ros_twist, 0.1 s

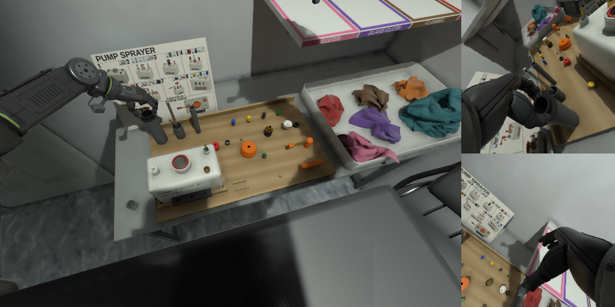R 518 -271 524, 0 0 -100, 100 0 0, 81, tips 13 -10 103, 18 89 104, 3 89 105, -11 90 102, -24 88 86. L 605 149 187, 0 0 -100, -18 98 0, 33, tips 13 -17 104, 20 -62 105, 5 -63 105, -8 -34 55, -18 -33 49. Base. Head -15 61. Camera 118 -17 682, 46 -13 -88, -26 -97 0

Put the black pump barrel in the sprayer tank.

right_twist: {linear: {x: 0.000, y: 0.000, z: 0.000}, angular: {x: 0.00, y: 0.00, z: 0.00}}
right_gripper: {position: 0.081}
right_thumb: {thumb_x: 0.000, thumb_y: 0.000, thumb_z: 0.000}
right_index: {index_x: 0.000, index_y: 0.000, index_z: 0.000}
right_middle: {middle_x: 0.000, middle_y: 0.000, middle_z: 0.000}
right_ring: {ring_x: 0.000, ring_y: 0.000, ring_z: 0.000}
right_little: {little_x: 0.000, little_y: 0.000, little_z: 0.000}
left_twist: {linear: {x: 0.002, y: -0.001, z: 0.081}, angular: {x: 0.00, y: 0.00, z: 0.00}}
left_gripper: {position: 0.017}
left_thumb: {thumb_x: -0.007, thumb_y: 0.037, thumb_z: 0.005}
left_index: {index_x: 0.007, index_y: -0.010, index_z: -0.001}
left_middle: {middle_x: -0.004, middle_y: -0.009, middle_z: -0.002}
left_ring: {ring_x: 0.000, ring_y: 0.000, ring_z: 0.000}
left_little: {little_x: 0.000, little_y: 0.000, little_z: 0.000}
cmd_vel: {linear: {x: 0.000, y: 0.000}, angular: {z: 0.00}}
head: {pan: 0.00, tilt: 0.00}
